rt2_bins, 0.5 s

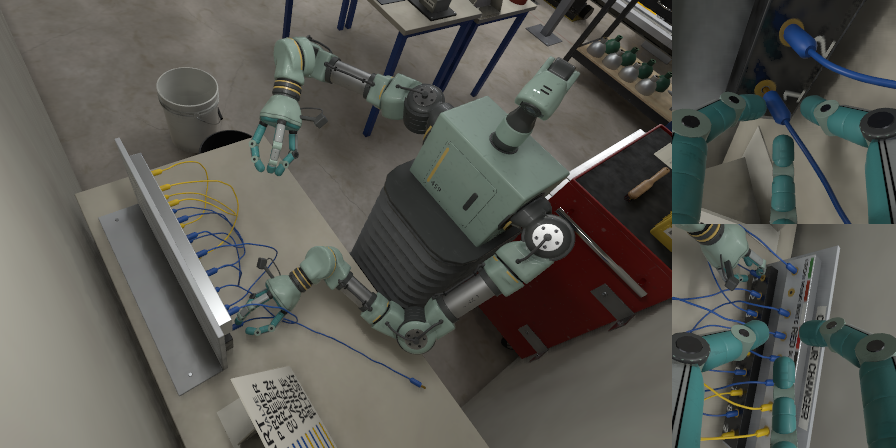R 483 -227 360, 54 61 -58, 82 -23 52, 26, tips 0 -21 147, 19 11 146, -18 10 147. L 638 -36 74, 92 4 -40, -20 -83 -53, 30, tips 0 23 147, 21 -12 147, -20 -12 147. Base. Camera 787 238 1018, -44 -35 -83, -81 55 20

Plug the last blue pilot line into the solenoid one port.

0 128 128 128 128 128 128 207 128 128 128 128 128 128 128 128 128 128 128 128 128 128 128 219 128 124 128 124 130 128 131 131 128 128 128 128
